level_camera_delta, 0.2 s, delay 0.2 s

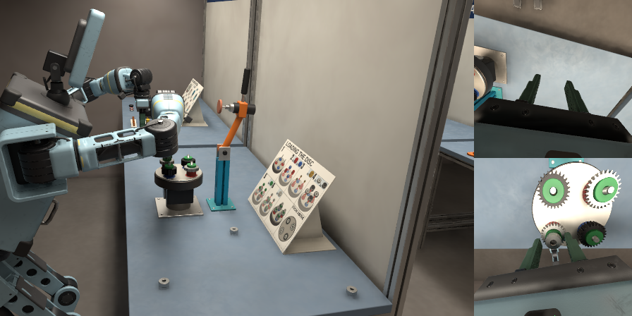R -239 507 1503, 1 100 1, 47 0 -88, 45. L -380 464 1729, 1 100 0, -27 1 96, 48. Base. Camera 719, 2 32 95, 100 -6 0

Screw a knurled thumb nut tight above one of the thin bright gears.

R500500500499442500500
